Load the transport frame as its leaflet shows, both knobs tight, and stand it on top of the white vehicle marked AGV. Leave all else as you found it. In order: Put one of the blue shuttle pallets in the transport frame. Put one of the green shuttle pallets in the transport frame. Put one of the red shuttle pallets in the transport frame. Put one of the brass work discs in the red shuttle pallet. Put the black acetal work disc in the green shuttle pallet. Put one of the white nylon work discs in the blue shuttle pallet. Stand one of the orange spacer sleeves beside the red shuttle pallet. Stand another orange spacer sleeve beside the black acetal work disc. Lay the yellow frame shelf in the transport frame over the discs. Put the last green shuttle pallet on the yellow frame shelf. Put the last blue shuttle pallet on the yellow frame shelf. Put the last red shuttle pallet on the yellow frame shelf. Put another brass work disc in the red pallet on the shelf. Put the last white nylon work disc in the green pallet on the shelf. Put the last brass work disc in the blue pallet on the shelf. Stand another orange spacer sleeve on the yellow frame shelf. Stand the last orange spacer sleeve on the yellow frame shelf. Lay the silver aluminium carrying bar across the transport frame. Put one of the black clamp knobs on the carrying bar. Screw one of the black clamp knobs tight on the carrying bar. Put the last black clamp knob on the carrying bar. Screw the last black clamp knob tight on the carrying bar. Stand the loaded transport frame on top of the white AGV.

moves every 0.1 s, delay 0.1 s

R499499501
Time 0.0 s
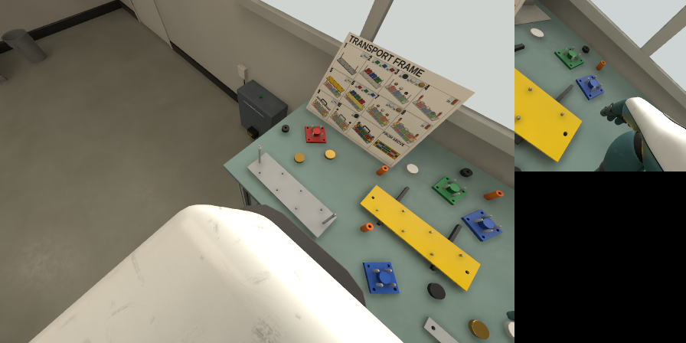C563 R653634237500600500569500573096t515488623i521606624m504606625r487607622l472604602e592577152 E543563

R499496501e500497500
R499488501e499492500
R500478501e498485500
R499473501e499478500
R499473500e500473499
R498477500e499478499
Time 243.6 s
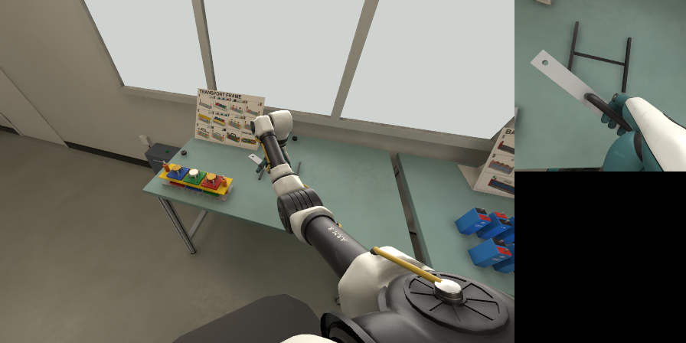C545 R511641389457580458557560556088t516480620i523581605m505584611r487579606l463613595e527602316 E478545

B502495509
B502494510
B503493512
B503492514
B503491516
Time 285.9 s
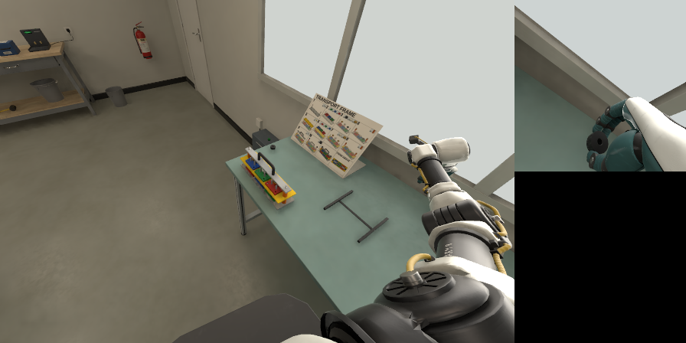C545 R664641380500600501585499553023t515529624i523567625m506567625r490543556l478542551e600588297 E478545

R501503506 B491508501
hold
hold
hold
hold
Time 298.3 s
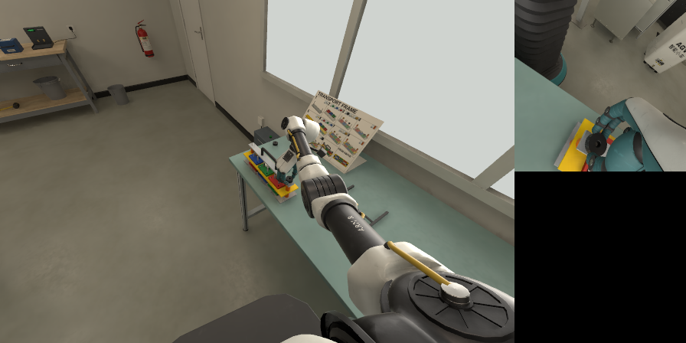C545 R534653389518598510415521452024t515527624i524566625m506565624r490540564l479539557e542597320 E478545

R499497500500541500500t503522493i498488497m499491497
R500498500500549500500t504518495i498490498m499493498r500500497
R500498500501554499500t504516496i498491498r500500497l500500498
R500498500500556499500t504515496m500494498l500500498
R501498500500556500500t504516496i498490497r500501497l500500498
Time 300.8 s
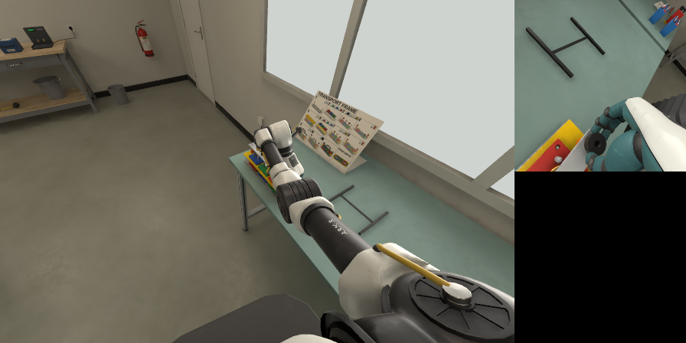C545 R535653389486598515568520430024t516526624i525566626m506565625r490543556l478542550e526596319 E478545

Rt502517495i498490497m500496498
Rt502518495m500495498
R499497498t501509498i499495499m500498499
R499495498500499501500t500499500i500500501m500500501
R500495498500491501500t500498500i500502500m500502500
R500496498501478500500t500496500i500504500m500504500
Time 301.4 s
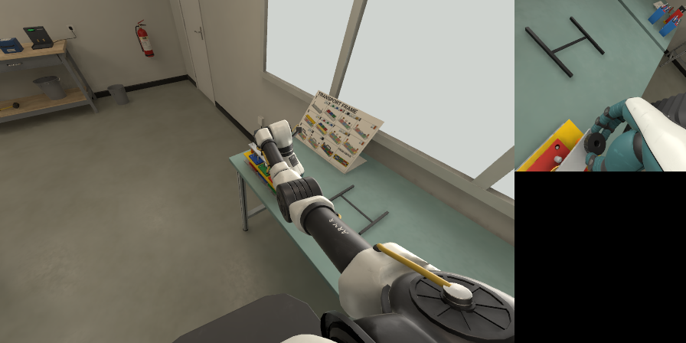C545 R535652389485598514570521432027t516524624i525568626m506566625r490543556l478542550e526596319 E478545

R500497499501463500500t500495500i500506499m500507500r500499502l500499501
R500498500501451500500i499505499r501496504l501498505
R501498501500444500500t499499500r500499505l500499504
R501499501500440500500i499500500r500499503l501498504
R500498501500438500500r500501505l500499504
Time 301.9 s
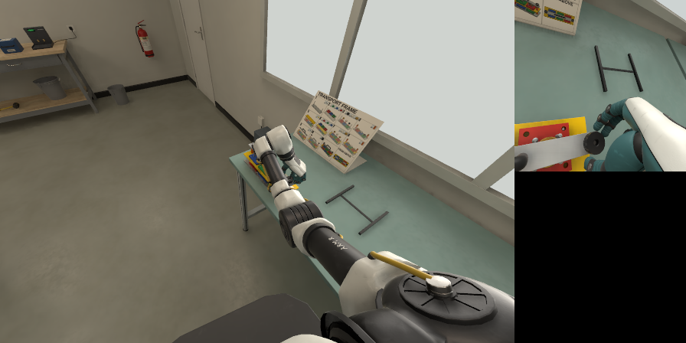C545 R535652389479598498597522508037t515521624i524573625m506572625r490541560l478540555e529611308 E478545

R499498501501437500500l501499504
R499498501501438500500
R498498500500438500500r500500502
R498498500500437500500l500500501
R497498500501437500500r500499501
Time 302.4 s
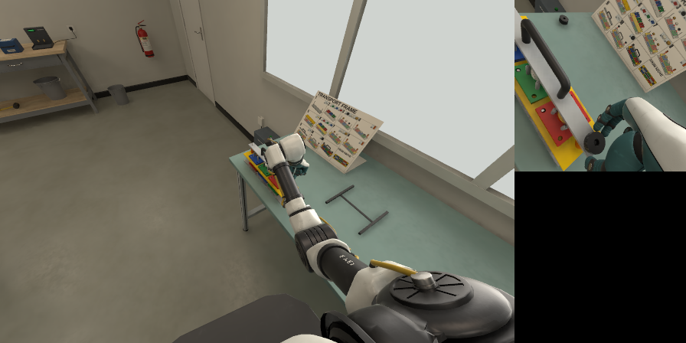C545 R535652390492598480537521591037t515521624i524573625m506572625r490541565l479539559e541620300 E478545

R497499500501438500500r500499501
R497499499500439501500
R497498499499440501500
R497497498500441501500
R497498497500440501500
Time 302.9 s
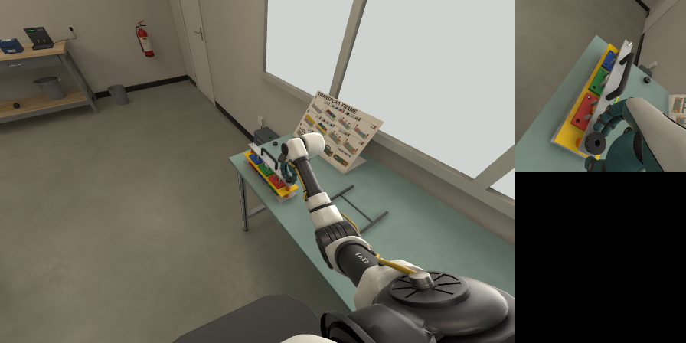C545 R535652390514598484438521576037t515521624i524573625m506572625r490540566l479539559e552616304 E478545

R497498497500442501500
R498497497499443501500
R498497497499444500500
R498498497500445500500
R499499496500450501500
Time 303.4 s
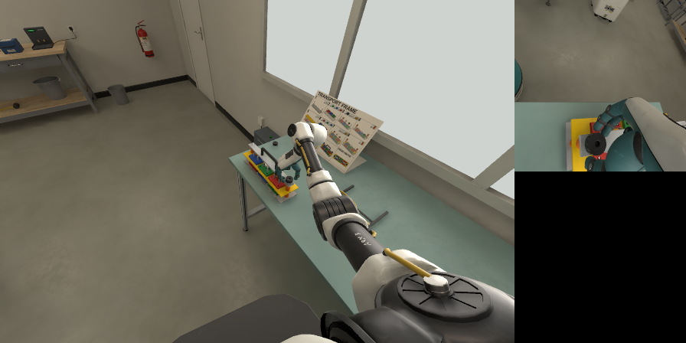C545 R534652390521598502403521489037t515521624i524573625m506572625r490540566l479539559e547603316 E478545

R500499496500457501500
R499499497500472500500
hold
R500498497500497500500
hold
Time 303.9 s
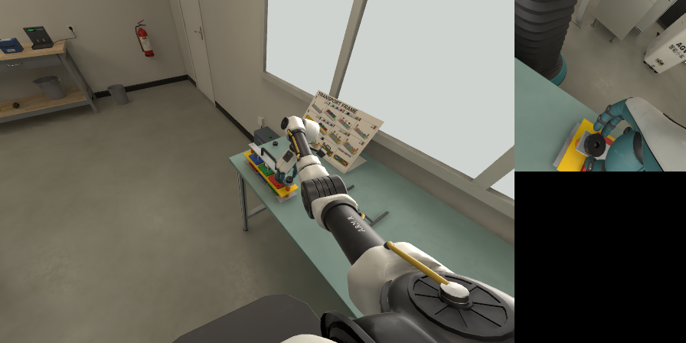C545 R534652389518598511416520450037t515521624i524573625m506572625r490540566l479539559e541595321 E478545

R500498498
hold
hold
Rt500505500i500495500m500495500
hold
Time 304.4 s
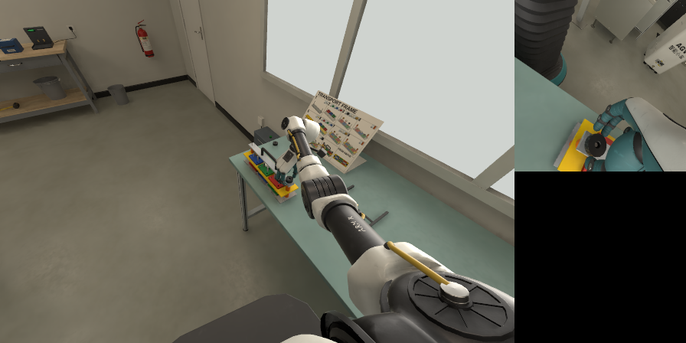C545 R534652389517598510416520450035t515522624i524572625m506572625r490540566l479539559e541595321 E478545

Rt500505500i500495500m500495500
Rt500499500i500495500m500495500
Rt501506498i500498499m500498499
Rt502516496i499494498m500495498r500500497l500501498
Rt502525493i499492497m500492496l501500497
Rt503526492i499490497m500491496r500500497l501501497
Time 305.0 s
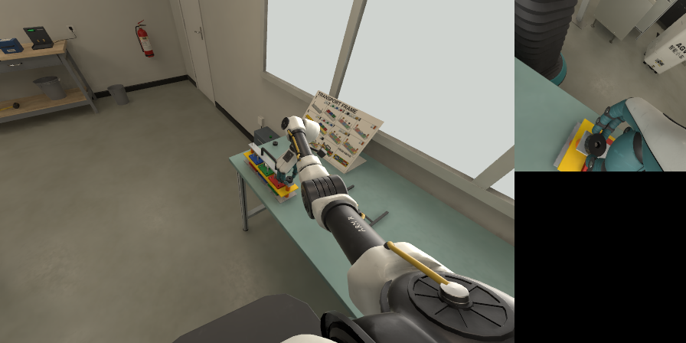C545 R534653389518598511416520450026t515525624i523566625m506565625r490540564l479539558e541595321 E478545

R499498498500504500500t503528491i499488497m500490496r500500497l501501498
R499498498500517499500t504530489i498487496m500488495r500500497l500500498
R499498499500532499500t504529489r500500497l500500498
R499498499500545500500t504529490i498486496r500500497l500500498
R499498500501552500500t504526491i498487496m499489496l500501498
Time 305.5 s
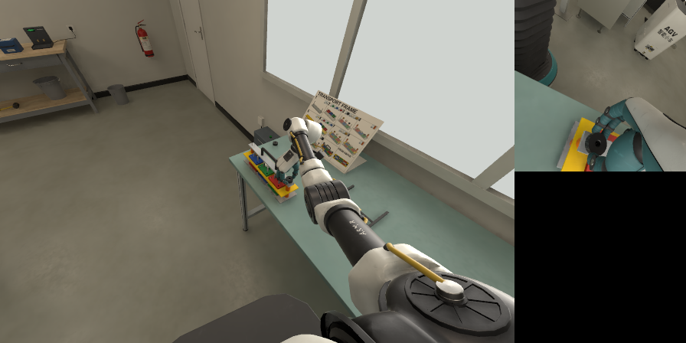C545 R535653389521598505405521476024t514527624i524565625m506565624r490540560l479540555e546602316 E478545

R500498500501555500500t504524492i498488497r500501497l500501498
R500498500500556500500t505521493i498490497m499491497l500501498
R501498500500558500500t505519495i498491498m500492498l500501498
R501499500500558499500t504518495r499501499
R501499499501557499500i499491498m500493498
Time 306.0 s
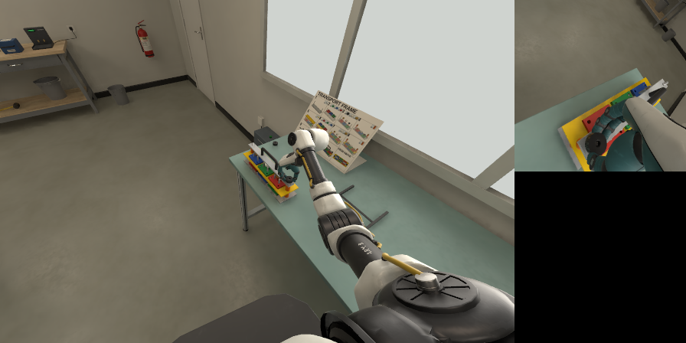C545 R535652390515598485427521566024t515527624i523566625m506565625r491541557l478541551e552615304 E478545

R501499498500558499500t503517496r499502499
R502499498500561499500t503516496i499492498
R502499498500562499500i499491497
R502499497500562499500t502515496
R501499497500563499500
